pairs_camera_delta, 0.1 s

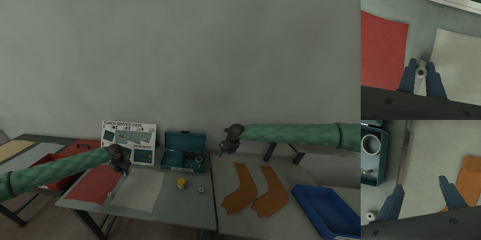R 289 220 784, -7 75 65, 95 -14 27, 59. L -363 348 786, 1 82 57, 99 6 -11, 17. Camera 718, 0 -87 -49

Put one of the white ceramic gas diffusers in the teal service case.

R: position x=+0 y=+0 z=+0 | L: position x=+2 y=-16 z=-9 rotation rx=-0.1 ry=+0.0 rz=+0.0 grip=-17
